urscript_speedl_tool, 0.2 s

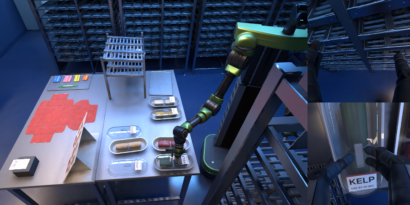R 147 1200 682, -13 99 8, -3 -8 100, 18, tips 0 -16 144, 12 19 146, -12 19 146. L 949 1085 689, 27 51 -82, -93 35 -9, 126, tips 0 75 145, 12 -74 147, -12 -74 147. Base. Camera 1289, 0 69 72, 100 0 0

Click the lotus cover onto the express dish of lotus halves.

speedl(in_tool([0.000, -0.038, -0.070, 0.03, 0.01, -0.06]), a=5) # right
rq_move(199) # right
set_thumb([0.000, -0.031, 0.005]) # right
set_index([0.000, 0.022, 0.000]) # right
set_middle([0.000, 0.023, 0.000]) # right
speedl(in_tool([0.000, 0.000, 0.000, 0.00, 0.00, 0.00]), a=5) # left
rq_move(0) # left
set_thumb([0.000, 0.000, 0.000]) # left
set_index([0.000, 0.000, 0.000]) # left
set_middle([0.000, 0.000, 0.000]) # left
set_base([0.000, 0.000, 0.00])
